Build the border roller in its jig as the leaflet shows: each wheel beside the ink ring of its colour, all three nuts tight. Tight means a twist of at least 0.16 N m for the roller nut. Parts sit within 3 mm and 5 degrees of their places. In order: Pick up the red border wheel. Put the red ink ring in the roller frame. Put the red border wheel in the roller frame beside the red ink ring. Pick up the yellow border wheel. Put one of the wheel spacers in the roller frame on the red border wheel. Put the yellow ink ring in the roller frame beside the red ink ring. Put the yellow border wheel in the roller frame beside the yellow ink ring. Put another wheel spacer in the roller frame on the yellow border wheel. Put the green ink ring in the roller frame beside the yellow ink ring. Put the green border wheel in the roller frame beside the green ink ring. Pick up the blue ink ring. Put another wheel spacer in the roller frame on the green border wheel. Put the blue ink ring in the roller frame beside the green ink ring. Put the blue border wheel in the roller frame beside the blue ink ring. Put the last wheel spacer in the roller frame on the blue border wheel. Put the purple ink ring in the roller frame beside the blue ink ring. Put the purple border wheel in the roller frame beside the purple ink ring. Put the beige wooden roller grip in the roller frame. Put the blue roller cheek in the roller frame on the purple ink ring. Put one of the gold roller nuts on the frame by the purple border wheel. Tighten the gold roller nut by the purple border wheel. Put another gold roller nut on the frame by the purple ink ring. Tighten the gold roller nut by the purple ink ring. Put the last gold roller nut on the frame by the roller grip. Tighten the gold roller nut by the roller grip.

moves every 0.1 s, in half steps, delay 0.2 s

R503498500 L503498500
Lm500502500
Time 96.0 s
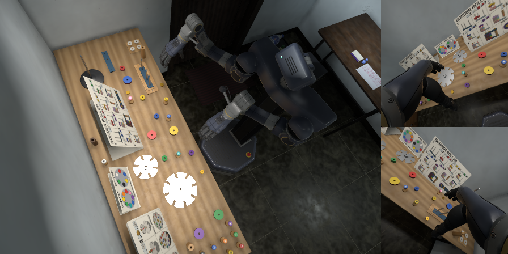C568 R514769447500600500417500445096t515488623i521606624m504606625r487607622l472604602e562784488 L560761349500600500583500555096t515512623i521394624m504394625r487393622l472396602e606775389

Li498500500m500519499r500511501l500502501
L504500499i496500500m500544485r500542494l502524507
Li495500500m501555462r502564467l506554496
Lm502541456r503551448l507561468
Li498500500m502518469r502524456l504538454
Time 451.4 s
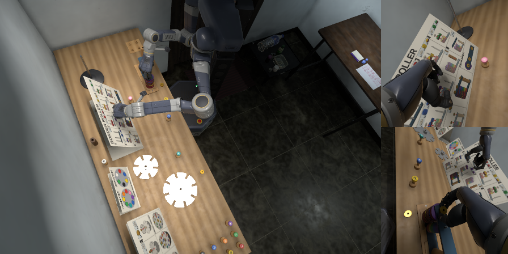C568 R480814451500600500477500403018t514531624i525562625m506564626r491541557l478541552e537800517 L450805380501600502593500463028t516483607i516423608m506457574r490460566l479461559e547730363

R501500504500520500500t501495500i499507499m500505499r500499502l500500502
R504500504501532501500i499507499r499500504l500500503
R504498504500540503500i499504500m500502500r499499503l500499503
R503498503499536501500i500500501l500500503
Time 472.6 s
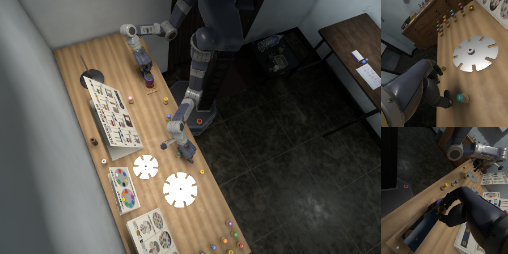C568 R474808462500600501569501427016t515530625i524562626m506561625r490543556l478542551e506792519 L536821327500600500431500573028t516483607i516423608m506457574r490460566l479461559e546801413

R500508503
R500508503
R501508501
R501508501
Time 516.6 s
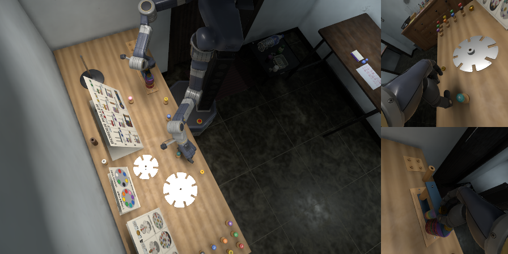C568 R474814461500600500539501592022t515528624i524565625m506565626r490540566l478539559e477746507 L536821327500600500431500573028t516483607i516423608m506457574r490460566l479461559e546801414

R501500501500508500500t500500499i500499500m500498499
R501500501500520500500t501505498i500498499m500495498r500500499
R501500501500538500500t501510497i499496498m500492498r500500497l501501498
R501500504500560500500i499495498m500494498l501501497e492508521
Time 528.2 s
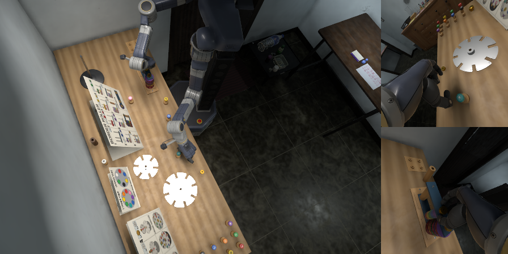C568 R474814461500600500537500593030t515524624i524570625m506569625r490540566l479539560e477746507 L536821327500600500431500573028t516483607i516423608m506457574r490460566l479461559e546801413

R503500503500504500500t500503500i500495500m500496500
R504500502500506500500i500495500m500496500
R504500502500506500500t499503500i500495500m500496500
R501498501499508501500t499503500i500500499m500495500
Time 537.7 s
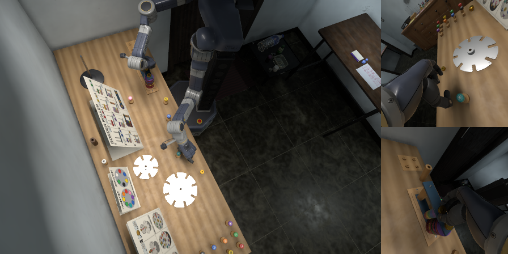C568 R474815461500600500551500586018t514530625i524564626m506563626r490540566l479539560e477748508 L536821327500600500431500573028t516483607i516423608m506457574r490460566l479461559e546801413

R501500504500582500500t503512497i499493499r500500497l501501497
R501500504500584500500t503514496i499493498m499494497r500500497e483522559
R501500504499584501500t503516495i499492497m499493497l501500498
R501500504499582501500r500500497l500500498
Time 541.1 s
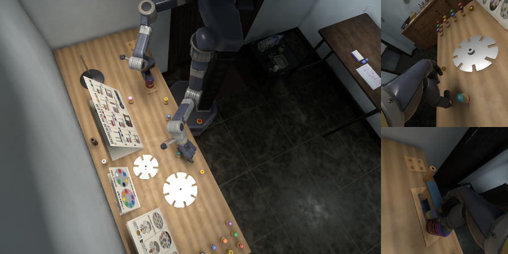C568 R473814461500600500537500593028t515526624i524568626m507568625r490540566l479539559e477747507 L536821327500600500431500573028t516483607i516423608m506457574r490460566l479461559e546801413

R503498503500506500500t500504500i500494500
R501498501500508500500t500504500i500494500
R501500501500518500500t500501500i499498500m500499500
R503500503500530500500t501506498i499496498m500496499r500500499
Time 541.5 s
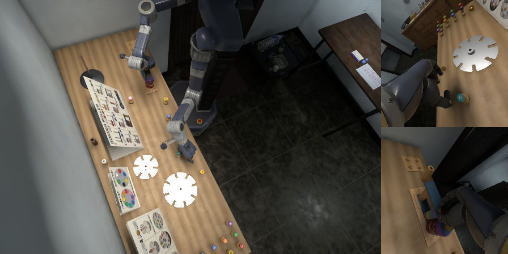C568 R473814461500600500542500591020t515531625i524563626m506567626r490540566l479539559e477747507 L536821327500600500431500573028t516483607i516423608m506457574r490460566l479461559e546801413

R503500503500546500500t501511496i498493497m500493497r500500497l500500498e495506513
R503500503500562500500t502514495i498492497m500493497
R501498501500568500500t501509497i499494498m500496498r500500497l501500497
R501498501497566500500m500496499r500500497
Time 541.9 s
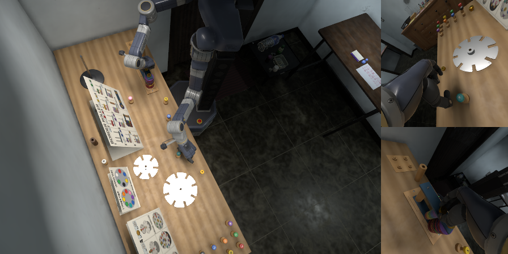C568 R473814461500600500566500575017t515532624i524562625m506566625r490540564l479539558e476749510 L536821327500600500431500573028t516483607i516423608m506457574r490460566l479461559e546801413

R501496501497566500500t501508498l501501498e484512547
R501496501500568500500r500500497l500500498
R503496503500568500500
R503496503499566499500t502508498r500501497l500500498
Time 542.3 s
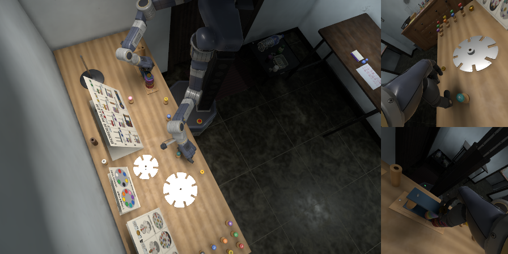C568 R473814461500600500595500532017t515532624i525562625m506566625r490540561l479540555e473753521 L536821327500600500431500573028t516483607i516423608m506457574r490460566l479461559e546801413

R503498503499556499500e494516555
R501498501500542500500
R501496501500522500500r500501498l500501498
hold
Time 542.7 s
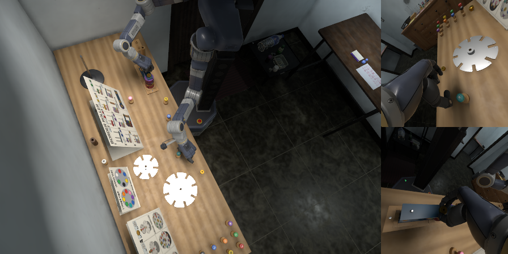C568 R473814462500600500599500486017t515532624i525561625m506566625r490541558l479540553e471757533 L536821327500600500431500573028t516483607i516423608m506457574r490460566l479461559e546801413

hold
Rr500501499l500501499
Rt501507498i499496499m500497499
R503498503t500502500i500499500m500499500
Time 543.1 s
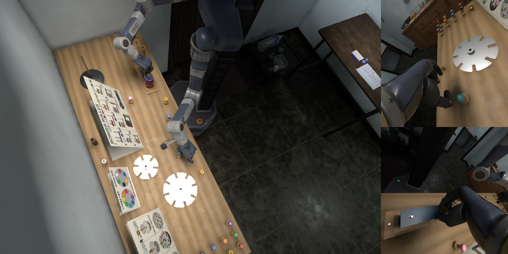C568 R473814462501600500598499480017t515532624i525562625m506565625r490542556l478541551e471757534 L536821327500600500431500573028t516483607i516423608m507457574r490460566l479461559e546801413

R503496503499494501500t500499500i500501500m500501500r500499501l500499501
R503490500499478501500t500498500i500502500m500502500
R503486500501460501500t500497500i500503500m500503500
R503488500501440501500t500495500i500503500m500504500
R501492501500422500500t500494500i499506500m500503500r500499502l500500503e509468424
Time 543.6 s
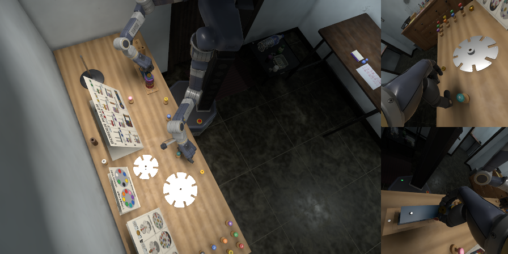C568 R473812461500600500600500497022t515530624i525564626m506568625r490541557l478540552e471755529 L536821327500600500431500573028t516483607i516423608m506457574r490460566l479461559e546801413

R503494503500414500500m500501500r500501504l501499503e513466426
R503496503501414501500r500500505
R501500501501414501500r500500503l501499505
R501504501500416500500r500500502
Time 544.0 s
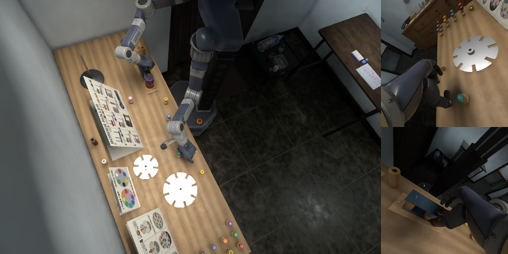C568 R473811461500600499587500550031t515524624i524570626m506570626r490541560l478540554e473750518 L536821327500600500431500573028t516483607i516423608m506457574r490460566l479461559e546801413

R503510503500428500500r500500502e513486469
R501514501500446500500e509490481
R501510501500470500500r499500502l500500501e506496489
Rr499500502
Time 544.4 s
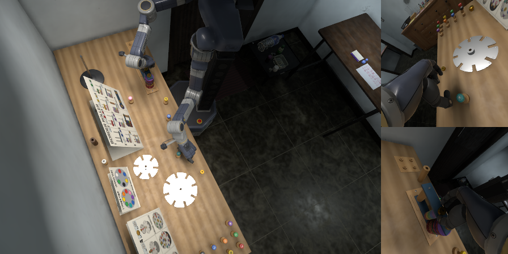C568 R473814461500600500541500591032t515524624i524570626m506570626r490541564l479539559e477746507 L536821327500600500431500573028t516483607i516423608m506457574r490460566l479461559e546801413

Rr500500502
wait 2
R503500503499502501500t500504501i500493500m500495500
R504500502499504501500
R504498502500506500500t500505500i500493500m500494500r500499500
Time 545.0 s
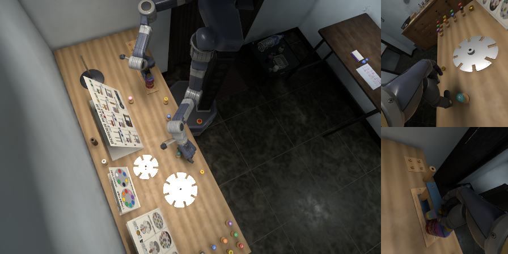C568 R473814461500600500537500593031t515524624i524570626m506570626r490541566l478539560e477746507 L536821327500600500431500573028t516483607i516423608m506457574r490460566l479461559e546801413

R503498503500506500500t500506500i500493500m500494500
R503498503500504500500t500506499i500493499m500494499
R503500503500506500500t500501499i499497499m500498499
R503500500500518500500t501507498i499496498m500497498l500500499
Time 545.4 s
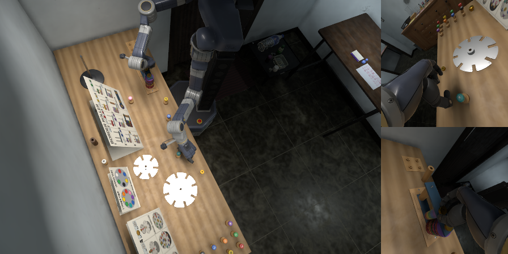C568 R473814461500600500541500591019t515529625i524562626m506564626r490540566l479539560e477747507 L536821327500600500431500573028t516483607i516423608m506457574r490460566l479461559e546801413

R501498501500532500500t502513496i498494498m500495497r500500497l501500497
R503498503500548500500m500494498
R503498503500560500500t501510497m500495498r500500497l501501497e492510524
R503498503500566500500r500500497l501501497
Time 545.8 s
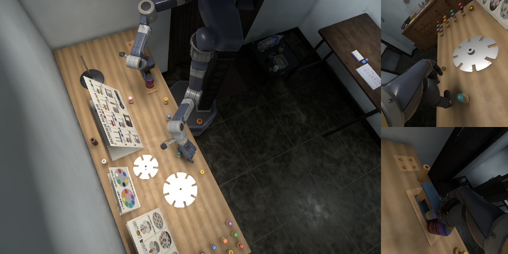C568 R473814461500600500557500582018t515530624i524562626m506563625r490540564l479539558e476749509 L536821327500600500431500573028t516483607i516423608m506457574r490460566l479461559e546801413

R501498501500568500500r500500497
R501498501497568500500r500500497l500500498e484516547
R501500501497566500500r500500497l500500498
R503500503500566500500t501511497i499492497m500494498l500500498
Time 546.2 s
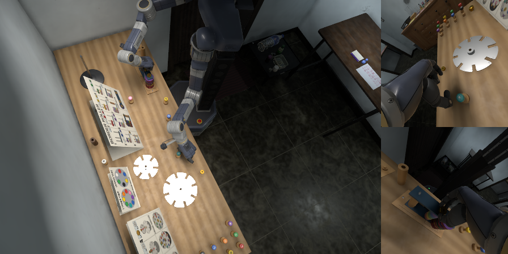C568 R474814462500600501587500549017t515530624i524562626m506563625r490540561l479540555e474751515 L536821327500600500431500573028t516483607i516423608m506457574r490460566l479461559e546801413

R501500501500566500500r500501498l500501498
R501500501500556500500t502512497e495516554
R500498503500542500500t502513497i498492498m500494498
R501498501500524500500r499501499l500501499
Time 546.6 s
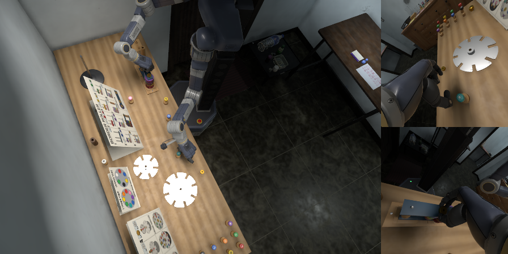C568 R474814462500600500600500495017t515530624i525561625m506563625r491540558l479540552e472757531 L536821327500600500431500573028t516483607i516423608m506457574r490460566l479461559e546801413

Rt502514496m500493497
Rr499501499
Rr500502499
Rt501510497i498494498m500495498r500501499
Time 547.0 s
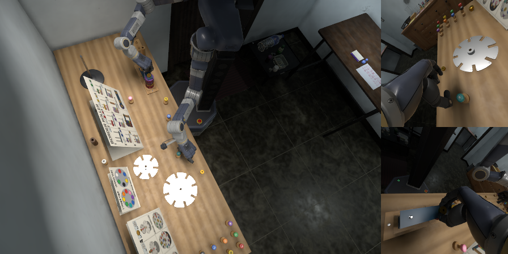C568 R474814461500600500598500480017t515531624i525562626m506563625r490541557l478541551e472758534 L536821327500600500431500573028t516483607i516423608m506457574r490460566l479461559e546801413

R501500504499498501500t500503499i499498499m500498499r500499500
R501498501499494501500t500499500i500501500m500501500
R501490501500478500500t500498500i500502500m500502500
R501484501500460500500t500497500i500503500m500503500
R501486501500438500500t500495500i500503500m500504500
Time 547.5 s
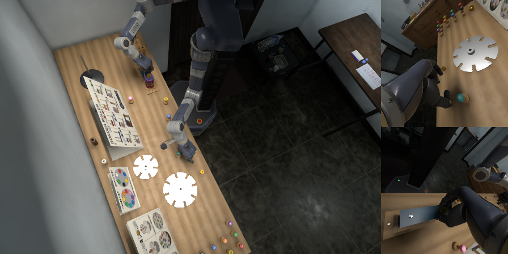C568 R474814462500600500598500482019t515530624i525563626m506564625r490541556l478542551e472758534 L536821327500600500431500573028t516483607i516423608m506457574r490460566l479461559e546801413

R503492503500422500500t500495500i500507500m500506500r500499502l500499504e507466425
R504496502501416501500i499505499m500503500r500499506l500499503e513466426
R504498502501414501500r500499505l501498506
R504500502500412500500l500499503
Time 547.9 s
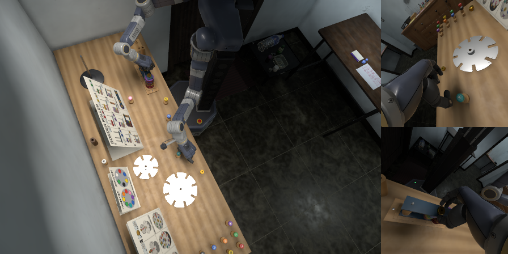C568 R473812462500600500594500534030t515525624i525569626m506570625r490540558l478541553e473750518 L536821327500600500431500573028t516483607i516423608m506457574r490460566l479461559e546801413

R501502501500416500500r500501504l500500503e517478454
R501508501500428500500l500500502
R504514502500446500500r500501503e509488478
R504512502500470500500r500500502e505488487
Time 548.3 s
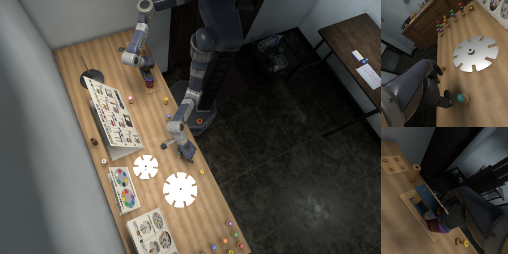C568 R474812461500600500560500580032t515524624i524570625m506570625r490540563l478540557e476747509 L536821327500600500431500573028t516483607i516423608m506457574r490460566l479461559e546801413

Rl500500501e503496494
R503498503
hold
hold
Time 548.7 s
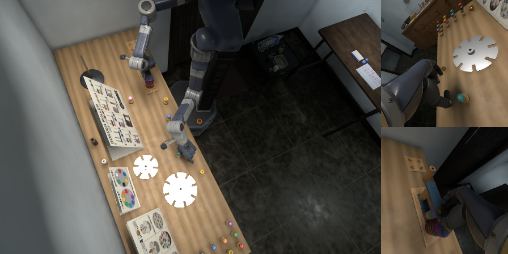C568 R474814461501600500537500593032t515524624i524571625m506570625r490540566l478539559e477745507 L536821327500600500431500573028t516483607i516423608m506457574r490460566l479461559e546801413

hold
R501500501499502501500t500505500i500496500m500495500
R501500501499504501500
R503498503500506500500m500495500
R503498503500506500500t500504500i500496500m500495500
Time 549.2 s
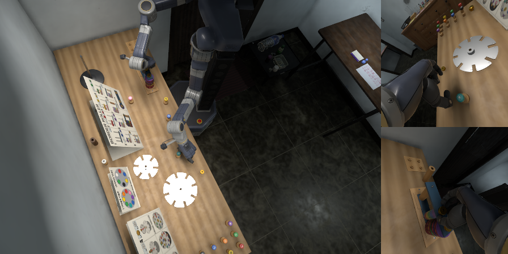C568 R474814461500600499538501593028t515526624i524569625m506568626r490540566l478540559e477746507 L536821327500600500431500573028t516483607i516423608m506457574r490460566l479461559e546801413

R501500501500504500500t500504500m500495500
R501500501500506500500t500499500i500496500m500497500
R501498501500518500500i500496500m500500499
R500498503500532500500i500496500
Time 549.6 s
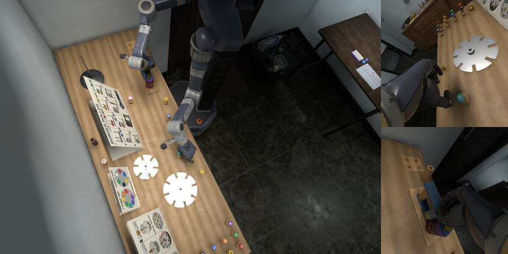C568 R474814461500600500542500591020t515529625i524564625m506564626r490540566l478540559e477746507 L536821327500600500431500573028t516483607i516423608m506457574r490460566l479461559e546801413

R500500503500548500500t500505499i500499499m500496498
R503500503500560500500t501511498i499498499m500493498r500500498l501500499e491510522
R503500503500566500500t501515496i499496498m499490497r500500497l501500497
R501498501499568501500t501513497
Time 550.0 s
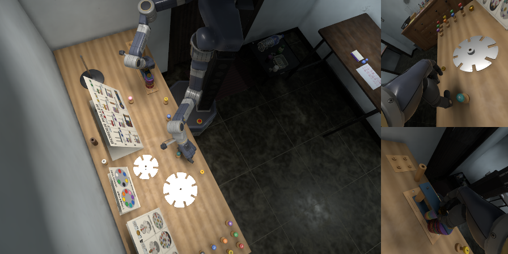C568 R473814461500600500562500579020t515528624i524562625m506564626r490540566l478540559e476748509 L536821327500600500431500573028t516483607i516423608m506457574r490460566l479461559e546801413

R501498501499568501500t501511497r500500497
R500498503499566499500t501511497i499495499r500500497l501500498e487514553
R501498504499566499500l501501498
R503498503500566500500t501512496r500500497l500501498
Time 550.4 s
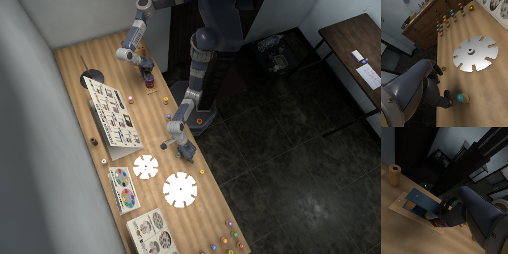C568 R474814461500600500595500532016t515531624i524562625m505563626r490540562l479540556e472752521 L536821327500600500431500573028t516483607i516423608m506457574r490460566l479461559e546801413

R501498501500556500500l500500498e494516555
R501498501500542500500r500501497l500500498
R501498501500524500500
hold
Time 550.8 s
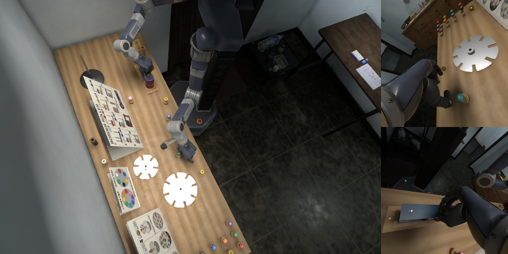C568 R474814462500600500599500487016t515532624i524562625m505563626r490540559l479540553e471756533 L536821327500600500431500573028t516483607i516423608m506457574r490460566l479461559e546801413

Rr500501498l500501499
hold
hold
Ri498494498r499501499l500501499
hold
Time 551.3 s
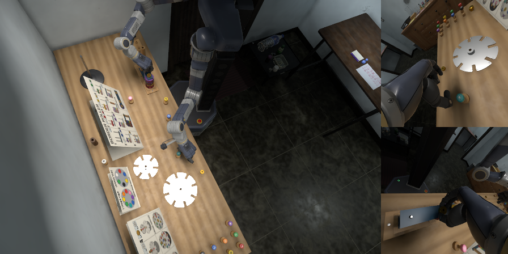C568 R474814462500600500598500480016t514531624i524562625m505563626r490542556l478542551e471756534 L536821327500600500431500573028t516483607i516423608m506457574r490460566l479461559e546801413

hold
R501500501500498500500t501507498i499497499m500495498
R501500501500496500500t500501500i500499500m500499500
R501500501500496500500t500499500i500501500m500501500
R501498501500492500500t500498500i500503500m500503500
R503488500500478500500t500497500i500504500m500504500
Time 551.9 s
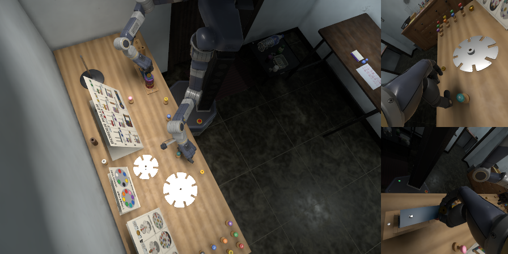C568 R474814461501600500598499482018t514530624i524563625m505564626r490542556l478542551e471756533 L536821327500600500431500573028t516483607i516423608m506457574r490460566l479461559e546801413

R503480500500458503500t500495500i500505500m500506500r500499502l500499501
R504484499500434503500i500505500l501497503
R504494499500418500500t501497500i500503500m501503499r500498506l500499503e513468417
R501498499500410500500t501498500l501499505
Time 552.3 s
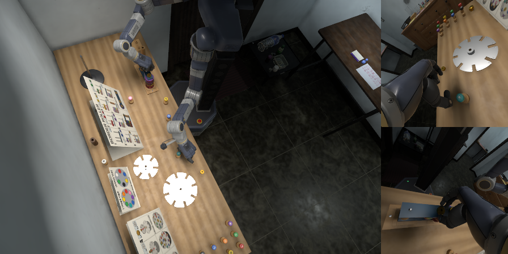C568 R474812461500600500600500507027t514526624i524568625m505569626r490542557l478542551e471754528 L536821327500600500431500573028t516483607i516423608m506457574r490460566l479461559e546801413

R503498500500410500500
R504508502501424501500r500500502l500500503
R503516503501442501500r500500502l500500502e517492465
R501512501500468500500r500500502e509490478
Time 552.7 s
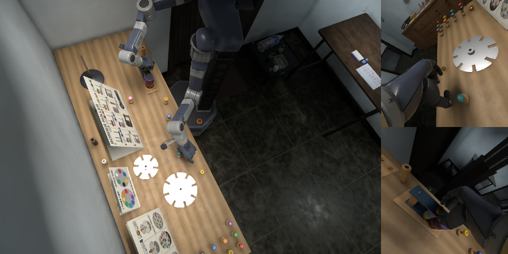C568 R474812460500600500570500571031t515524624i524570625m506570625r490540562l479540557e476748510 L536821327500600500431500573028t516483607i516423608m506457574r490460566l479461559e546801413

R501504501r500500502l500500501e503496492
Rr500500502l500500501
hold
hold
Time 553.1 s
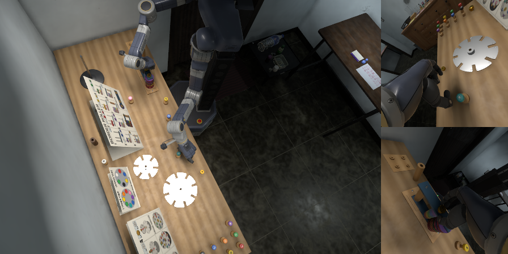C568 R474814460500600500559500581031t515524624i524570625m506570625r490540565l478540559e477747508 L536821327500600500431500573028t516483607i516423608m506457574r490460566l479461559e546801413

R501498504500502500500t500504500i500496500m500496500l501499501
R501498504500504500500
R500500506500506500500i500496500m500496500
R500500506499506501500t500503500i500496500m500496500
R501500504499504501500t500503500i500496500m500496500
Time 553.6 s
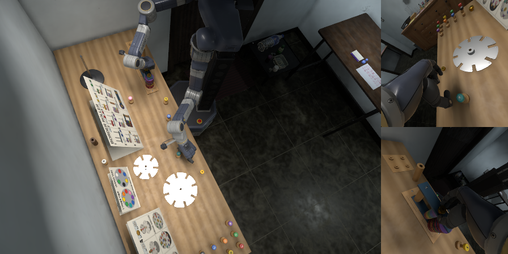C568 R474814461500600500561500579025t515527624i524566625m506567625r490540566l479539560e476747508 L536821327500600500431500573028t516483607i516423608m506457574r490460566l479461559e546801413

R503498503500504500500t500503500i500496500m500501500
R501498501500506500500t500503500i500495500m500501500
R501500501500506500500t500504499i499498499m500497499
R503500503500506500500t501513496i498493497m500492497r500501498l500500498
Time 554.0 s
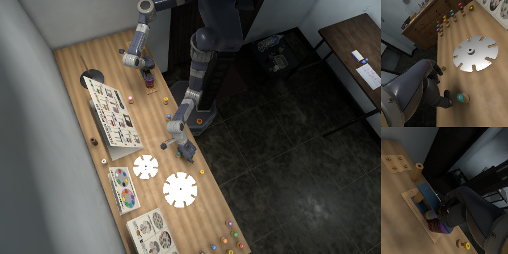C568 R474814461500600500563500577020t515529624i524563625m506565625r490540566l479539560e476747509 L536821327500600500431500573028t516483607i516423608m506457574r490460566l479461559e546801413

Rt502515495i498492497m500491497r500500497l501500497
R501498501500504500500t502518494i499491497m499491497
R501498501500506500500t502519494i499490497m499490497r500500497l501501497
R503498503499508501500m499489496r500500497
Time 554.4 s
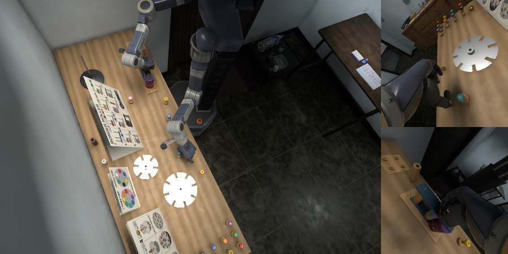C568 R473814461500600500567500575016t515532624i524562625m507564625r490540564l479539558e476748510 L536821327500600500431500573028t516483607i516423608m506457574r490460566l479461559e546801413

R501498501499510501500i498490497l500500498
R503498500500514500500t503520493r500500497l500500498
R503498500500520500500t504523491i497489496m500487495l500500498
R503498500500522500500t504526489i497487495m500486494r500501497l500501498
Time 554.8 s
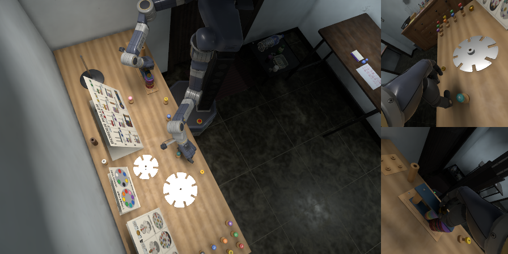C568 R473814461500600500571500571016t514532624i524561625m506564625r490540561l479540555e475748511 L536821327500600500431500573028t516483607i516423608m506457574r490460566l479461559e546801413

R503498500500520500500t505527489i497486495m499485494l500501498
R501498501499520501500m499484493r500501498
R501498501497520500500l500501499
R503498500499516499500
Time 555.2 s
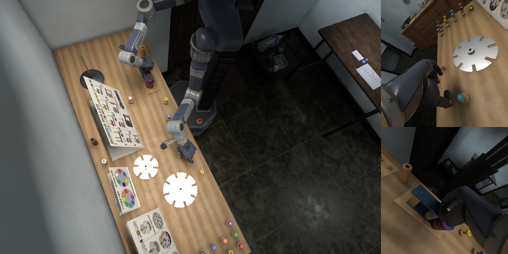C568 R473814461500600501582500558015t513533623i523561625m506565625r490541558l478541552e475750513 L536821327500600500431500573028t516483607i516423608m506457574r490460566l479461559e546801413

R503498500500510500500t507527489i498487495r500501499l500501499
R503498500499508501500
R503498500499508501500
R503498500500508500500t508527488r499501499
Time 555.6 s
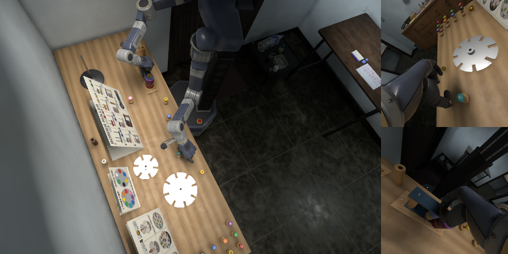C568 R473814462500600500587500549015t512532624i524560625m507565625r490542556l478542551e474751515 L536821327500600500431500573028t516483607i516423608m506457574r490460566l479461559e546801413

R503500500500508500500
R503498500500508500500e499494501
R503498500499508501500
R503498500499508501500t509527488i497488495r500501500
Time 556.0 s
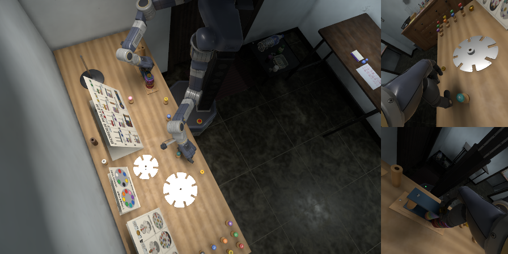C568 R473814462500600501589500545015t512533623i524560625m507565625r490542556l478542551e474751516 L536821327500600500431500573028t516483607i516423608m506457574r490460566l479461559e546801413

R503498500500508500500
R503498500500506500500
R503498500499506501500
R503498500499508501500
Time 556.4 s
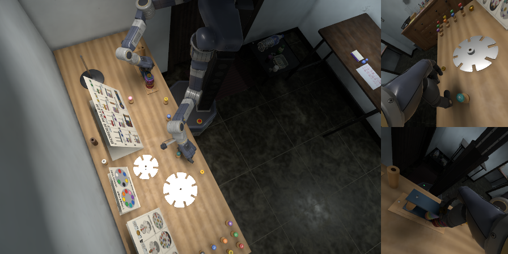C568 R473814462500600501592500539015t513533623i524560625m507565625r490543556l478542551e473751517 L536821327500600500431500573028t516483607i516423608m507457574r490460566l479461559e546801413

R501498499499508499500t510527489m498483492
R501498499499508499500
R503498500499508501500
R503498500499508501500
